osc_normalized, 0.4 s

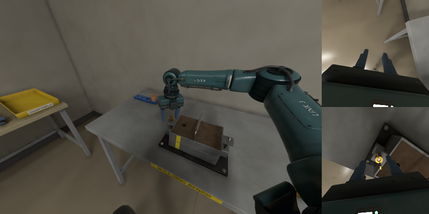R 512 -191 133, -1 0 -100, -4 -100 0, 60. L 402 423 244, 42 12 -90, 29 -96 1, 41. Base. Camera 115 -25 478, 80 -24 -55, -28 -96 0

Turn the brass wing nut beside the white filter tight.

[-0.155, 0.158, -0.005, -0.002, -0.001, 0.130, -0.09, 0.000, 0.000, 0.000, 0.000, 0.000, 0.000, 0.26, 0.000, 0.000, 0.000]
